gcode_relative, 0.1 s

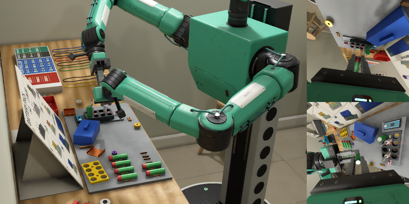R 523 -195 1017, 22 67 -71, -22 -67 -71, 17. L 533 -152 980, -23 -67 -71, 95 -32 0, 17. Camera 1294 1138 1767, -53 -71 -46, -81 59 3

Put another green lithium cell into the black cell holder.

T1 G91 G1 X0.0 Y0.0 Z0.0 A0.0 B0.0 C0.0 S0.0
T2 G91 G1 X0.4 Y0.1 Z-0.2 A0.0 B0.0 C0.2 S30.9
